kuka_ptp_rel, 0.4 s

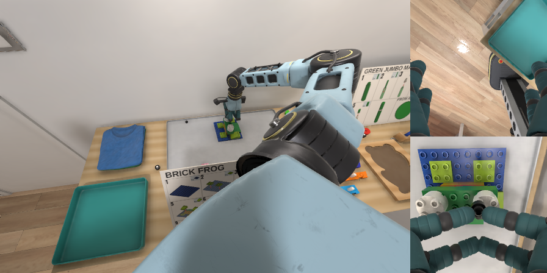R joints 21 88 -50 89 89 -61 38, 364 -537 83, 0 0 -100, 78 -62 0, 5, tips 19 -11 108, 19 11 108, -19 6 108, -19 -6 108. L joints 78 64 -54 100 -91 115 -56, 456 341 370, 0 0 -100, 0 -100 0, 112, tips 19 66 131, 19 -66 131, -19 -66 131, -19 66 131. Torso joints 727. Base. Head -48 55. Camera 101 -54 676, 38 -43 -82, -74 -67 0

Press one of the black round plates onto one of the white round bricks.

R: PTP_REL {A1 -0.15, A2 -0.97, A3 -0.13, A4 -0.78, A5 -0.60, A6 0.31, A7 -0.04}
R: GRIP(0.0)
